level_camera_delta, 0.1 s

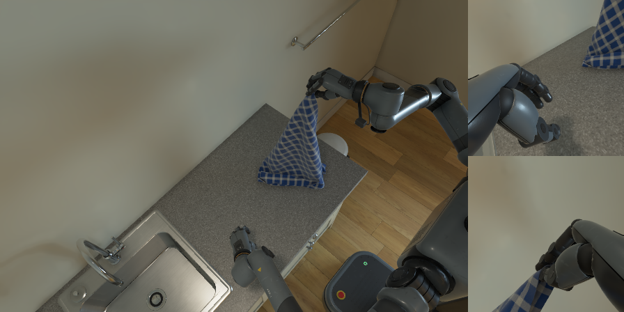R 155 785 676, -58 73 38, -61 -69 39, 0, tips 14 39 124, 24 48 124, 6 51 126, -13 48 121. L -69 1206 344, 24 93 26, 51 11 -85, 36, tips 17 -21 123, 26 -73 125, 6 -73 124, -15 -73 121. Camera 2276, -9 86 50, 99 11 0

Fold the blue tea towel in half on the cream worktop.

R491475502502499503500t507534483i498480490m500487493r500500500 L501497513512493488500t500500500i500500500m500499499r500500500
